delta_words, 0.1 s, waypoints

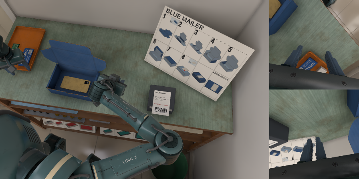R -56 854 413, 31 77 56, -88 1 47, 10. L -520 872 478, 1 100 0, -93 1 -37, 61. Base. Camera 984, 1 92 40, 100 -1 0

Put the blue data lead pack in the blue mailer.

R right 0 tipaway 0 L left 23 down 4 away 23 cw 9 B500500500
